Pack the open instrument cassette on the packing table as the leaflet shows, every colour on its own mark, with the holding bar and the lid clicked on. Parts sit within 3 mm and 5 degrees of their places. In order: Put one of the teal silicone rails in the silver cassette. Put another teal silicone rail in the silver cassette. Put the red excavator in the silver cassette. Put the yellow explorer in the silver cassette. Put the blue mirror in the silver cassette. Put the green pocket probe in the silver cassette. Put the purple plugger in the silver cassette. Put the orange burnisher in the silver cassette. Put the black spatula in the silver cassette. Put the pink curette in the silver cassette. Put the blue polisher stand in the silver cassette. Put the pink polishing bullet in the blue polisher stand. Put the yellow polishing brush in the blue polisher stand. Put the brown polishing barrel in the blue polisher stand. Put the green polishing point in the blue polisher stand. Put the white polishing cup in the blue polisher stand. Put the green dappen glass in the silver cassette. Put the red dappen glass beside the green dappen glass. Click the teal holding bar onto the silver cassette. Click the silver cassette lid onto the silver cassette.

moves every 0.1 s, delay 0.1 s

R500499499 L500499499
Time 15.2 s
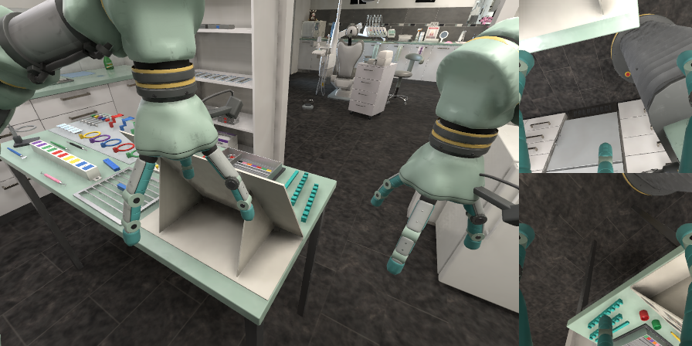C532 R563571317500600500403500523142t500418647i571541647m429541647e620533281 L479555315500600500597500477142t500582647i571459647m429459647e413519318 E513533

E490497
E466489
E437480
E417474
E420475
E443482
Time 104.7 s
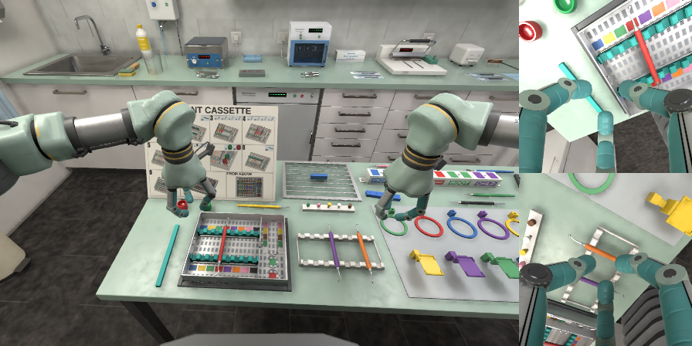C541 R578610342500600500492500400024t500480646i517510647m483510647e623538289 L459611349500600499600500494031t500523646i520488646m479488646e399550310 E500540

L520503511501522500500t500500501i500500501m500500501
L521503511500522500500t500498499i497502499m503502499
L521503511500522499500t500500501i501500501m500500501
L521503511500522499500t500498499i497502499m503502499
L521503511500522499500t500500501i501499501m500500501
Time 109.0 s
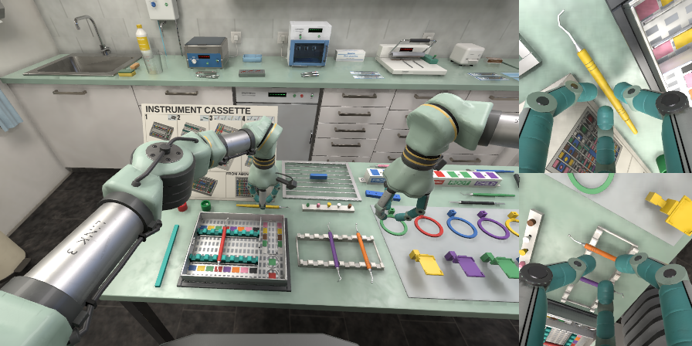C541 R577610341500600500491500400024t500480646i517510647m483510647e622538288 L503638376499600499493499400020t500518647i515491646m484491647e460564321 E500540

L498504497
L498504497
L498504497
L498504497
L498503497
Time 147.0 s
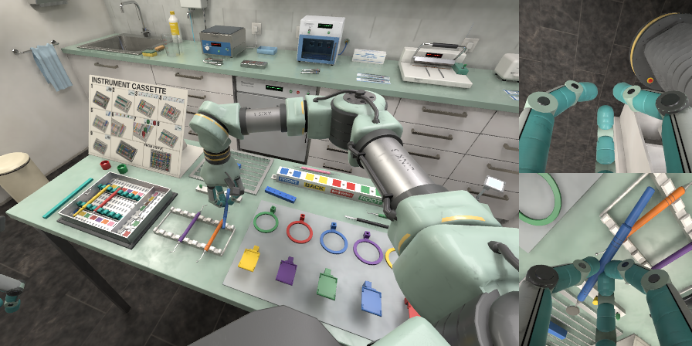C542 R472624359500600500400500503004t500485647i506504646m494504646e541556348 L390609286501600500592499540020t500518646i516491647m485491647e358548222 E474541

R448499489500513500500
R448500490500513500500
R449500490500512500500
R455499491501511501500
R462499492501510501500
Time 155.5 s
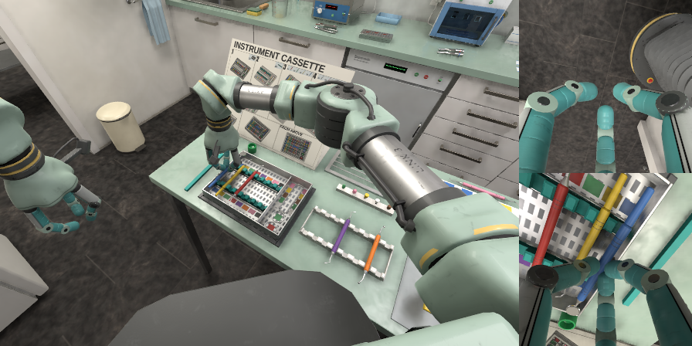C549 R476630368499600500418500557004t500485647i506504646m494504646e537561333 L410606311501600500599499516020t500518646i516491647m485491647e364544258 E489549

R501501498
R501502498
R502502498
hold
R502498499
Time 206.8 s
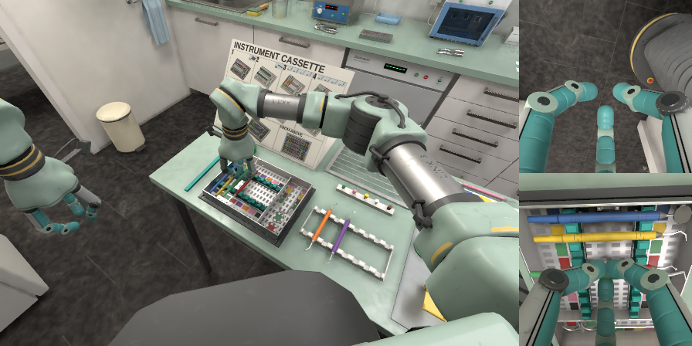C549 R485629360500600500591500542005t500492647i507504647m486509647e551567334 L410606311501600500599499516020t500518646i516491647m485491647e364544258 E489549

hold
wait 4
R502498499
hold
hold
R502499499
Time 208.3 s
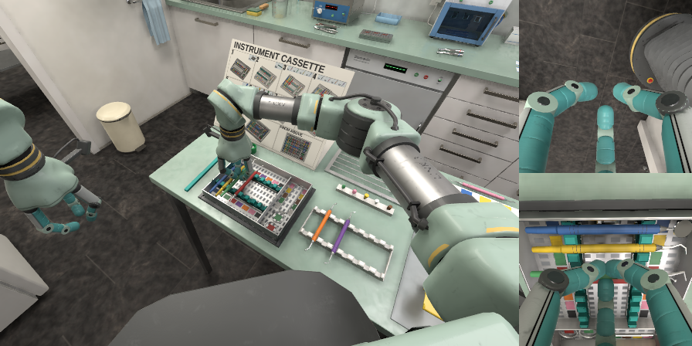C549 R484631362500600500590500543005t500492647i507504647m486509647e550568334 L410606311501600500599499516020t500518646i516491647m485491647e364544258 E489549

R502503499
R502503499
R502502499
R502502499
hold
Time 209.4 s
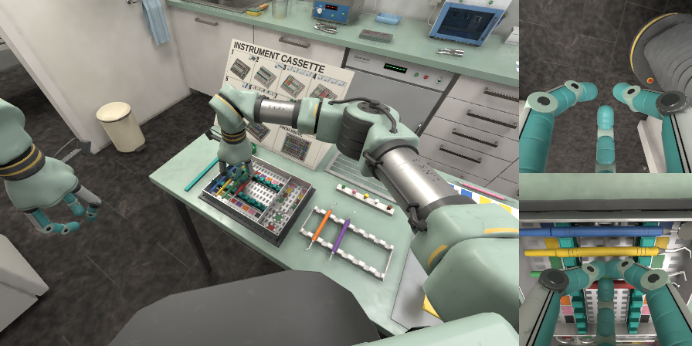C549 R485634362500600500590500543005t500492647i507504647m486509647e550570334 L410606311501600500599499516020t500518646i516491647m485491647e364544258 E489549

Rt500491500i508505501
Rt500495500m498501500
hold
hold
hold
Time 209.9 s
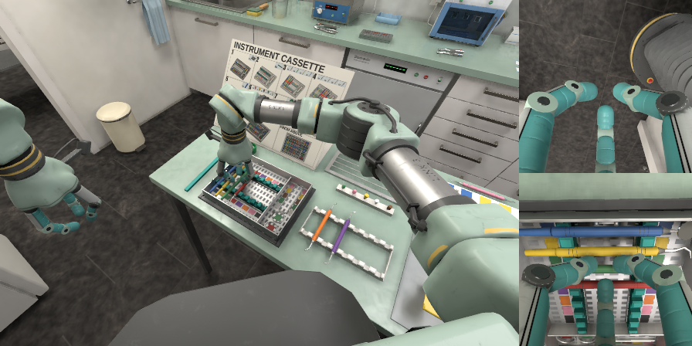C549 R485634362500600500590500543019t500482647i516509647m485509646e550569334 L410606311501600500599499516020t500518646i516491647m485491647e364544258 E489549

hold
R500491499
R501483498500499500500t500499500m499501500
R505473495
R512470490
R524476484
R535486478e537498499
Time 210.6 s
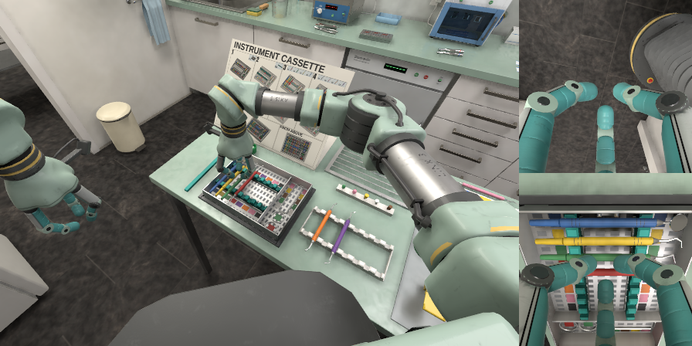C549 R486627361500600500590500544021t500481647i516509647m484510646e552565334 L410606311501600500599499516020t500518646i516491647m485491647e364544257 E489549

R544495474
R547498472
R547499472
R545499471
R543499470
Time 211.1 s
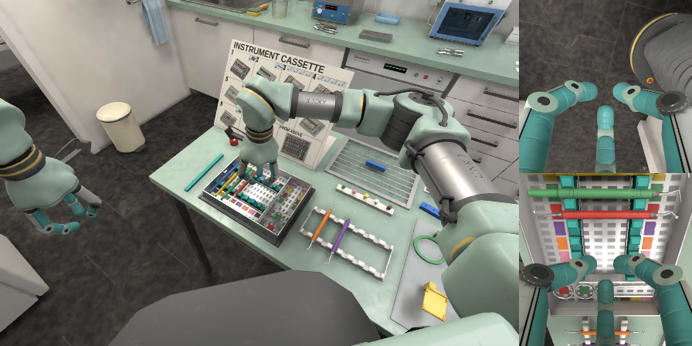C549 R502624351499600501590500544021t500481647i516509647m484510646e571565333 L410606311501600500599499516020t500518646i516491647m485491647e363544258 E489549

R543498469
R544498469
R546499469
R546499469
R546499470e542502477
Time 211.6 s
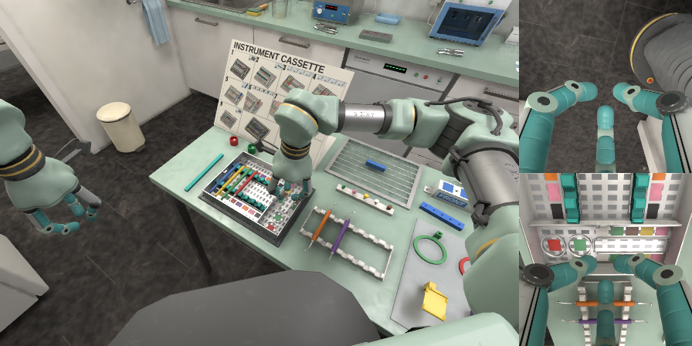C549 R518624340499600501590500544021t500481647i516509647m484510646e590565327 L410606311501600500599499516020t500518646i516491647m485491647e363544258 E489549

R544498470
R544499470
R544499469
R543501471
R537508475
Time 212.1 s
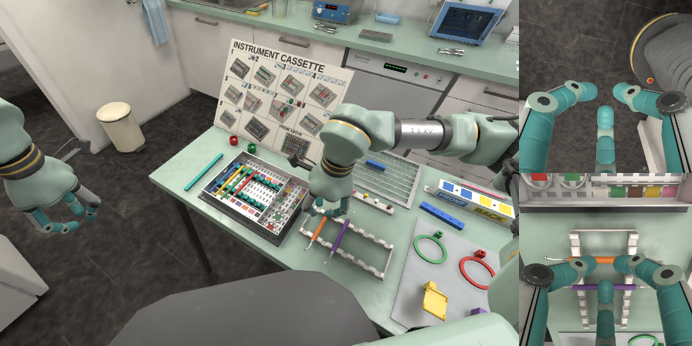C549 R539623326499600501590500544021t500481647i516509647m484510646e609564316 L410605311501600500599499516020t500518646i516491647m485491647e363544258 E489549

R528515481
R517519488
R508518495
R502512499
hold
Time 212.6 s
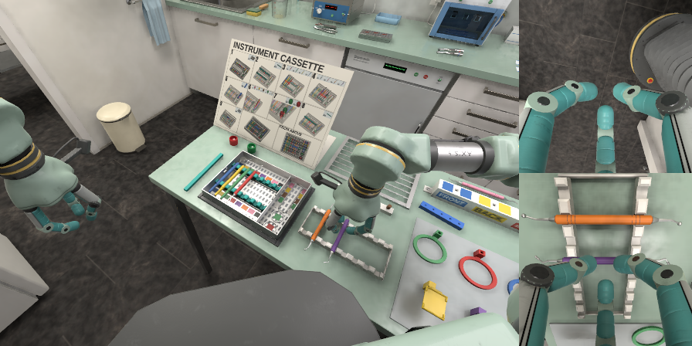C549 R550629319500600500590500544021t500481647i516509647m484510646e619566306 L410605311501600500599499516020t500518646i516491647m485491647e363544258 E489549

hold
hold
hold
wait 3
R499499499
hold
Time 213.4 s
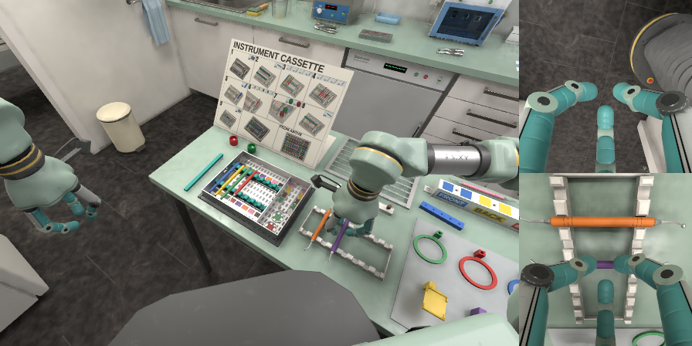C549 R550631319500600500590500544021t500481647i516509647m484510646e619567306 L410606311501600500599499516020t500518646i516491647m485491647e363544258 E489549

hold
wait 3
R500500498
R500502497
R500504496
R500505497
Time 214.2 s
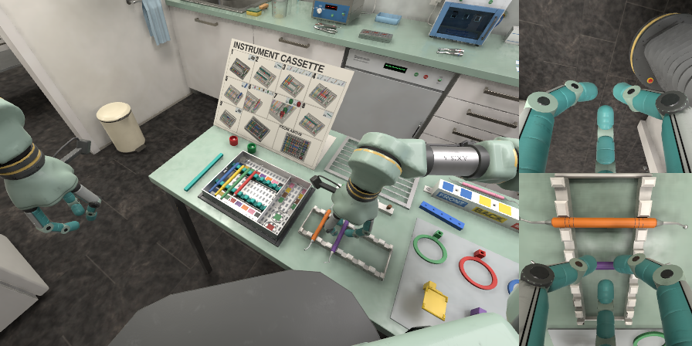C549 R550631319500600500590500544021t500481647i516509647m484510646e619567306 L410606311501600500599499516020t500518646i516491647m485491647e363544258 E489549

R500506497
R499506498
R499506499
R499505500
R500505500
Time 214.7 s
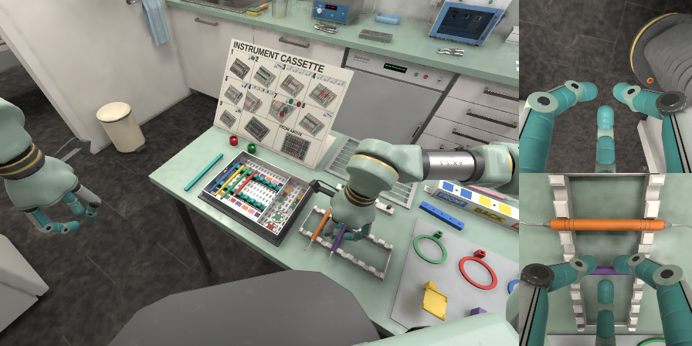C549 R550634318500600500590500544021t500481647i516509647m484510646e619569306 L410606311501600500599499516020t500518646i516491647m485491647e363544258 E489549

R500504499
hold
R500501499
hold
hold
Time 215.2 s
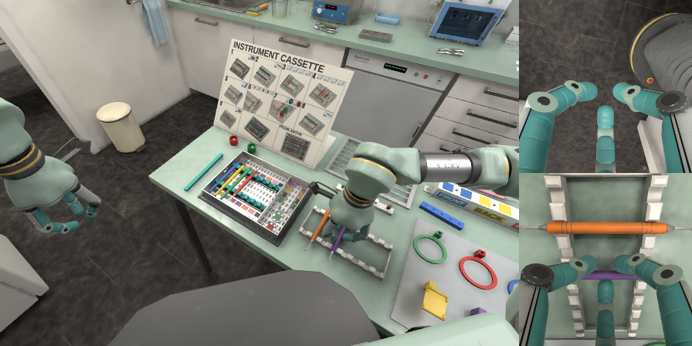C549 R549636318500600500590500544021t500481647i516509647m484510646e618570306 L410605311501600500599499516020t500518646i516491647m485491647e363544258 E489549

hold
Rt500505500i495497500m504498500
hold
Rt500505500i495497499m504498500
Rt500505500i494497499m499500500
R500499499t500505500i495497500
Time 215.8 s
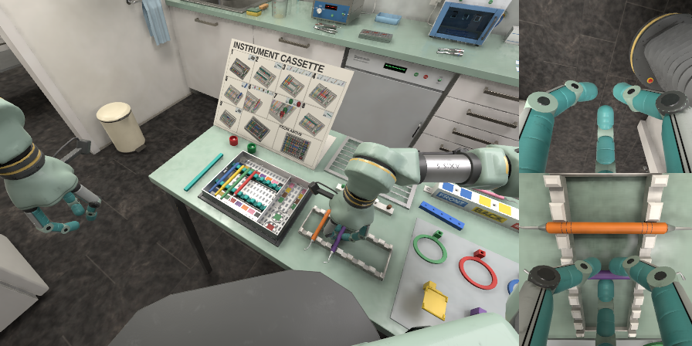C549 R550636318500600500590500544013t500486647i511506647m486509647e618570306 L410605311501600500599499516020t500518646i516491647m485491647e363544258 E489549

Rt500505500i495498500
Rt500505500i495497500
Rt500505500
Rt500503498i495497497m505497498
Rm506497497
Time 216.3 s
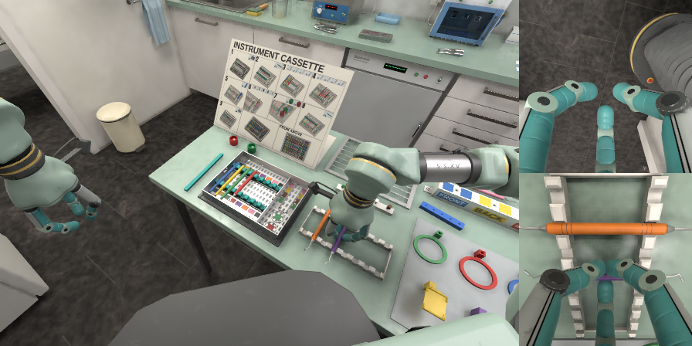C549 R549636318500600500590500544007t500492648i507504648m483509647e619570306 L410606311501600500599499516020t500518646i516491647m485491647e363544258 E489549

Rt500504497i493496496m508496497
Rt500505498
hold
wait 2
R501494499
R501488499
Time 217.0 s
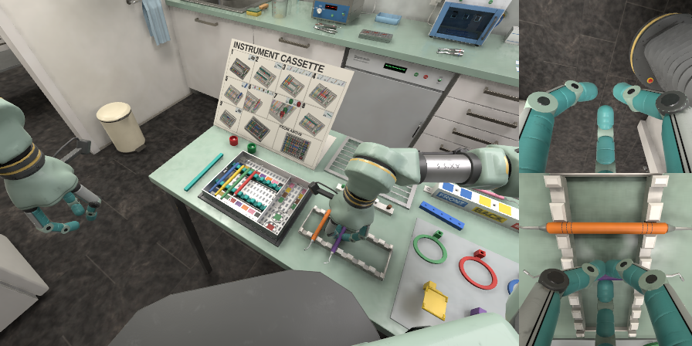C549 R550636318500600500590500544005t500492647i506503647m485509647e619570306 L410606311501600500599499516020t500518646i516491647m485491647e363544258 E489549

R500479499
R496474501
R487476507
R477484513
R468493518
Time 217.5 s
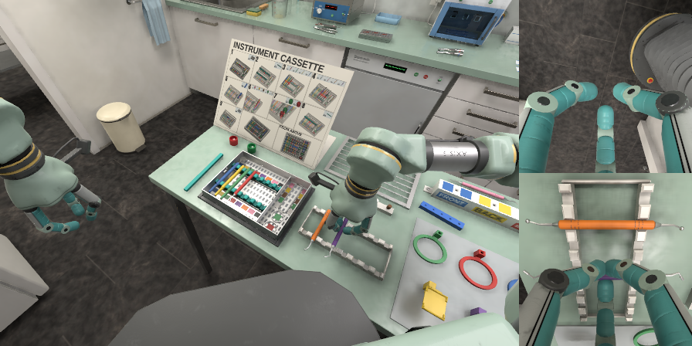C549 R547628320499600500590500544005t500493647i506503647m485509647e618566307 L410605311501600500599499516020t500518646i516491647m485491647e363544258 E489549

R464499521
R463500522
R464500523
R466499523
R467500523
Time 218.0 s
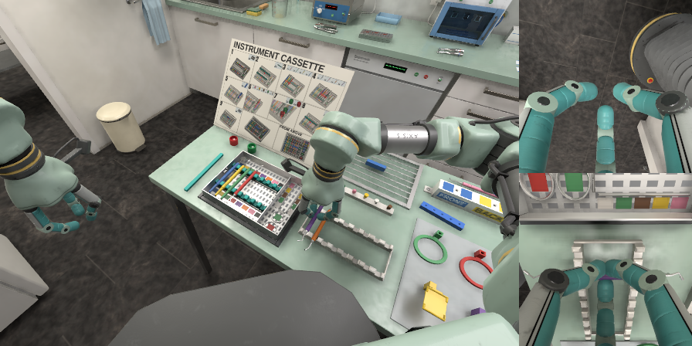C549 R533628329500600500590500544005t500493647i506503647m485509647e604567319 L410606311501600500599499516020t500518646i516491647m485491647e363544258 E489549

R467500523
R466500523
R466499522
R467499522
R468499522
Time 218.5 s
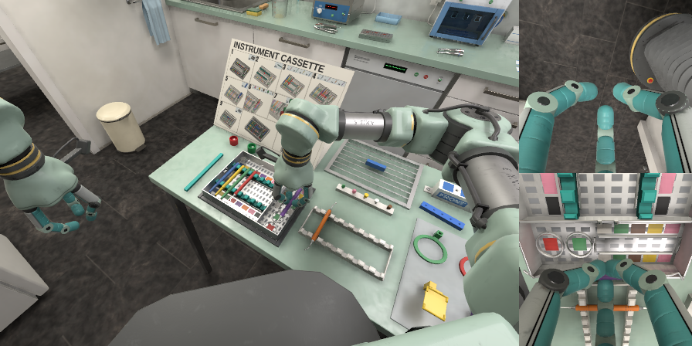C549 R518628339500600500590500544005t500493647i506503647m485509647e589568327 L410606311501600500599499516020t500518646i516491647m485491647e363544258 E489549

R468499523
R467498523
R466498524
R465499523e459501508
R466500523
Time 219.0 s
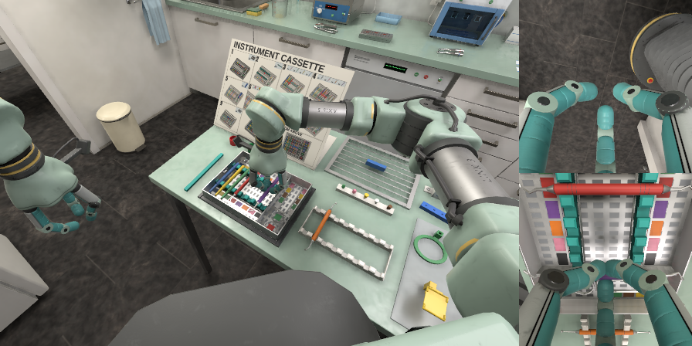C549 R505628348500600500590500544005t500493647i506503647m485509647e574567332 L410606311501600500599499516020t500518646i516491647m485491647e363544258 E489549

R471502519501500500500
R477505515
R486508508
R494508503
R500506499
